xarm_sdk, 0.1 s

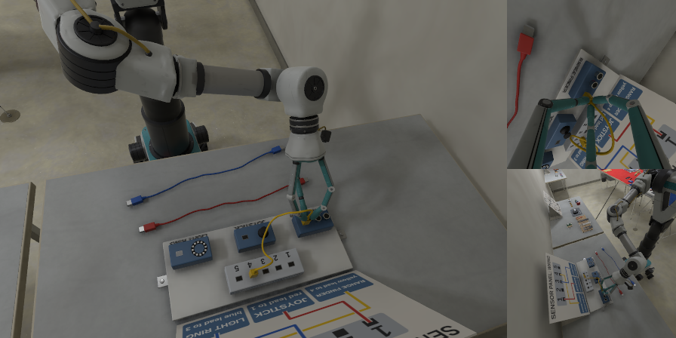R 668 212 876, 61 -8 -79, 78 -10 61, 7, tips 0 -11 198, 9 4 198, -9 4 198. Camera 850 -62 1503, -46 28 -84, 39 92 9
arm.set_servo_cartesian([667.6, 212.2, 875.8, 142.1, -0.3, 82.6])
arm.set_gripper_position(36)
arm.move_thumb(0.0, -11.3, 198.3)
arm.move_index(8.8, 4.1, 198.3)
arm.move_middle(-8.7, 3.6, 197.8)

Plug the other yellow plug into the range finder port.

arm.set_servo_cartesian([668.1, 211.8, 876.9, 142.1, -0.3, 82.6])
arm.set_gripper_position(119)
arm.move_thumb(0.0, -18.4, 199.1)
arm.move_index(16.8, 9.1, 199.3)
arm.move_middle(-16.7, 9.6, 199.8)
